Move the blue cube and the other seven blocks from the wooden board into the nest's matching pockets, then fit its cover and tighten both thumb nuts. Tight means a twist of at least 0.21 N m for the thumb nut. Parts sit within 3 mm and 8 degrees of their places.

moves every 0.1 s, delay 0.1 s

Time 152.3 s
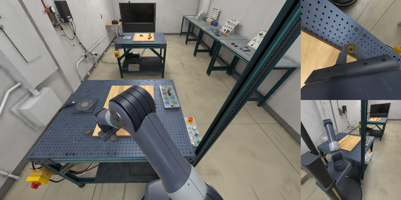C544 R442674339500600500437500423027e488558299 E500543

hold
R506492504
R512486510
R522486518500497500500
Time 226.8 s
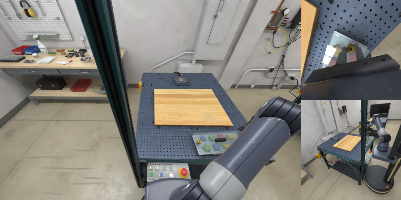C544 R650681344501600500574499433026e597571303 E500543

hold
R499500500500494501515
R499500500500486501510
R500499499500469500500
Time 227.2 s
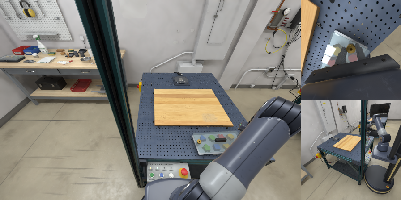C544 R650681344500600500578500438035e597572303 E500543

R500499499500453500500
R500499499500446500500
R499499500501445500500
R499499500501445500500
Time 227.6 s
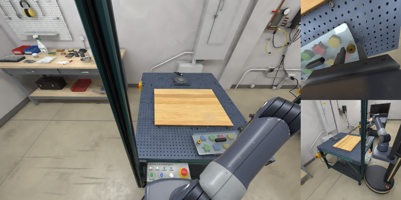C544 R650681344500600499600500502036e597572303 E500543

R500499499500445500500
R500499499500445500500
R499499499500446500500
R499499499500445500500
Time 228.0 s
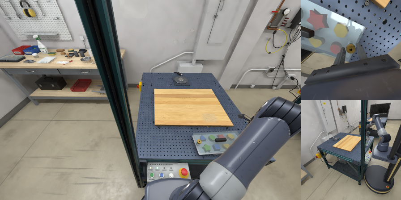C544 R650681344500600500566500575036e597572303 E500543

R499500500500444500500
R499500500500445500500
R499499499500446500500
R500499499500444500500
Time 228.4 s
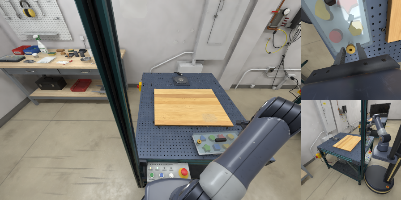C544 R650681344500600500489500599036e597572303 E500543

R500499499500445500500
R499499500500445500500
R499499500500446500500
R499500500500445500500
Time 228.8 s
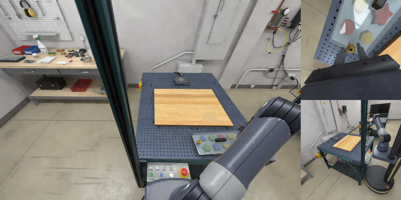C544 R650681344500600500419501559036e597571303 E500543

R500500499500444500500
R500499499500445500500
R499499499500446500500
R499499500500445500500
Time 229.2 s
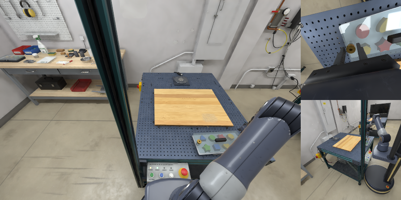C544 R650681344500600500402500479036e597572303 E500543

R499499500500446500500
R499499499500445500500
R500499499500445500500
R500499499500445500500
